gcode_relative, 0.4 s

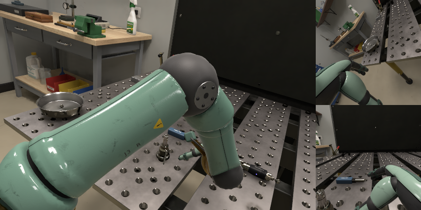R 356 -524 48, 71 29 -64, 49 -86 15, 81, tips 12 -11 103, 20 87 105, 5 90 106. L 324 -57 124, 0 0 -100, -100 0 0, 81, tips 13 10 103, 18 -89 104, 3 -89 105. Camera -74 -289 395, 87 -23 -44, -20 -97 13

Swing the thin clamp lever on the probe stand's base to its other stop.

T1 G91 G1 X-4.4 Y4.2 Z-3.8 A1.2 B-1.2 C-0.3 S80.6
T2 G91 G1 X0.2 Y0.2 Z-0.1
